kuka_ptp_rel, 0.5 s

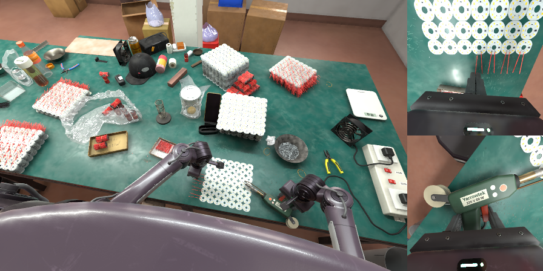R joints -9 17 4 85 -53 -68 90, 361 -292 763, -1 0 -100, 65 76 0, 54. L joints 6 11 -31 80 -30 -82 145, 408 116 778, 2 16 -99, -100 10 0, 0. Torso joints 870. Base. Head 12 58. Camera 122 13 1566, 52 11 -85, 21 -98 0

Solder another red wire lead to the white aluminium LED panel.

R: PTP_REL {A1 -3.64, A2 6.23, A3 -7.72, A4 9.60, A5 8.59, A6 3.00, A7 -1.29}
R: GRIP(44.9)
L: PTP_REL {A1 0.00, A2 0.02, A3 -0.07, A4 0.01, A5 0.04, A6 0.01, A7 0.03}
